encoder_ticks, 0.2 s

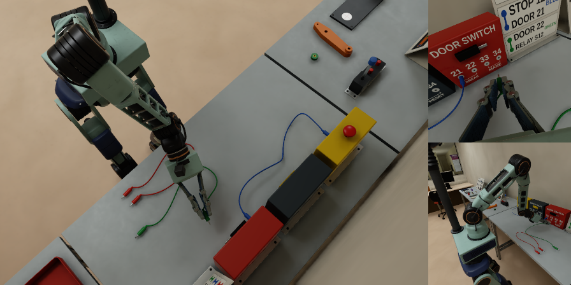R joints 23 48 23 127 -154 53 -24, 601 -93 96, 75 -28 -59, -34 -94 2, 11. Torso joints 398. Base. Camera 823 -237 1174, -30 28 -91, 73 69 -3
2310,2594,2306,3496,294,2647,1778,11,398,0,0,2048

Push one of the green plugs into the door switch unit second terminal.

2354,2619,2332,3476,207,2618,1750,0,399,0,0,2048
